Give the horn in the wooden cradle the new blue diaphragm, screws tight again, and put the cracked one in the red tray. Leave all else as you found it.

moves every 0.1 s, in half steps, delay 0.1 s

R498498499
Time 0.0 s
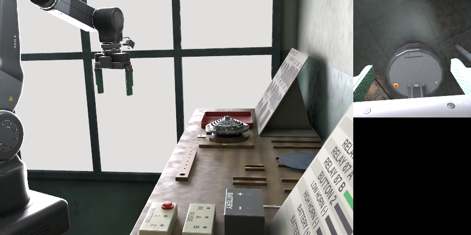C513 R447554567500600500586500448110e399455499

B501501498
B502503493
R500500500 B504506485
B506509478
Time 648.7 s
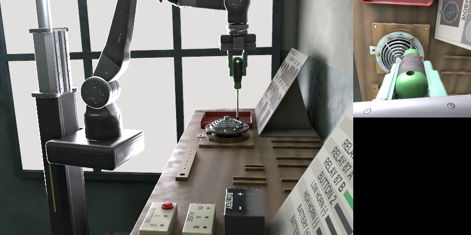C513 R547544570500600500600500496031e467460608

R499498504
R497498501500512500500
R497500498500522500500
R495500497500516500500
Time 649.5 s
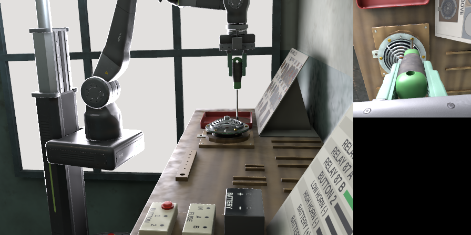C513 R547544570500600501599500486031e467460608

R499504504498490499500
R499504504498492499500
R498504503500496500500
R499504502
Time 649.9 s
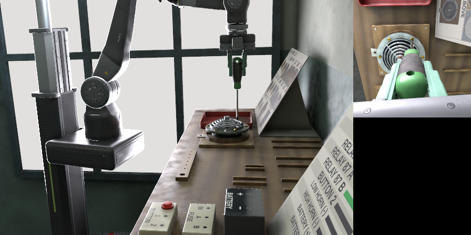C513 R547544570501600500600499491031e466460608

hold
hold
R498502503500512500500
R497500505500522500500
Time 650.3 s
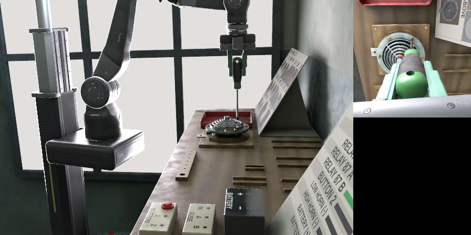C513 R547544570500600500599500490031e466460608

R499500502502516501500
R498500499503506499500
R498500496
R498500496500498500500
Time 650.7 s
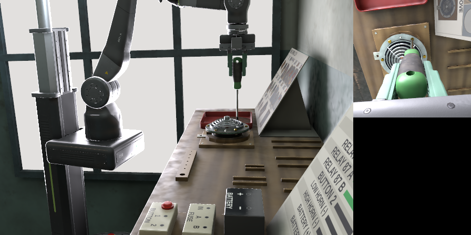C513 R547544570500600500598500480031e467460608

R500500500498490499500
R501500503498484499500
R499500504498488499500
R499500504
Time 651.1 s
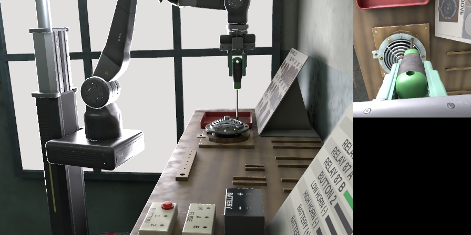C513 R547544570500600500599500488031e467460608

R498500506
R498500506501498498500
R501500503503486499500
R499498497503478499500
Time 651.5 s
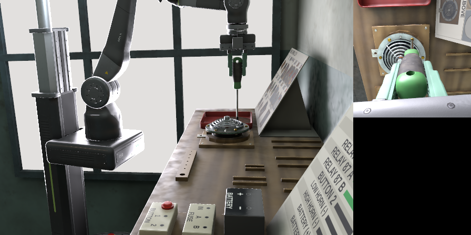C513 R547544570500600499600500491031e467460608

R498498496501484498500
R497498498
R498498496
R498500496498502499500
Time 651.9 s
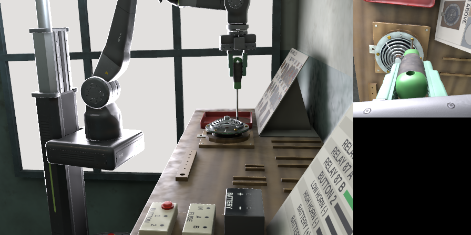C513 R547544570500600501600500500031e467460608

R498500499498510499500
R498500503497518501500
R498500503497512501500
hold
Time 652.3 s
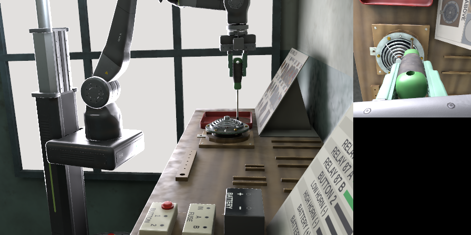C513 R547544570500600500600500492031e467460608

hold
hold
hold
R498500503
R498502506500508500500
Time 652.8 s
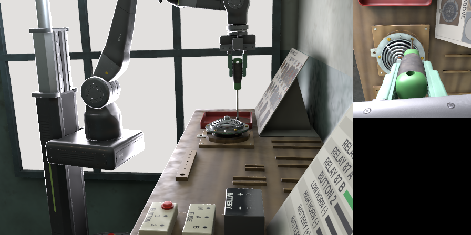C513 R547544570500600500600500492031e467460608

R498502506500542500500
R498502506501578498500
R498504506503594499500
R499504504504598498500
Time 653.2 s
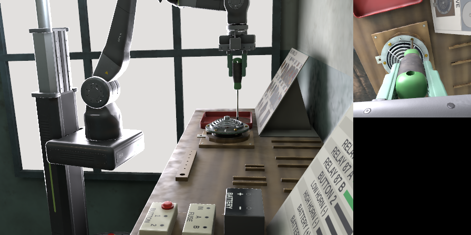C513 R547544571500600498588499453031e467460609

R499504504502598497500
R501506503502600497500
R502506501502600497500
R502506501502594497500
